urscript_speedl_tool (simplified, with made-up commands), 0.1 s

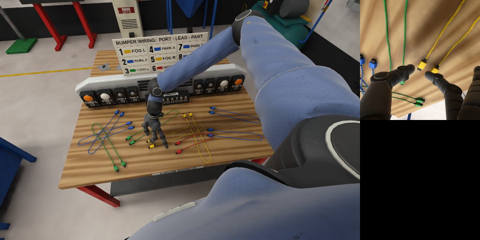R -185 840 514, -23 97 -10, 72 10 -69, 76, tips 0 -24 177, 15 126 155, -15 23 179. Base. Head -30 53. Camera 1752, 0 80 60, 100 0 0

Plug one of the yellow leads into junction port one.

speedl(in_tool([0.020, 0.024, 0.065, -0.02, -0.01, -0.07]), a=5)
rq_move(127)
set_thumb([0.000, 0.000, 0.000])
set_index([0.000, 0.000, 0.000])
set_middle([0.000, 0.000, 0.000])
set_base([0.000, 0.000, 0.00])
set_head([0.00, 0.00])
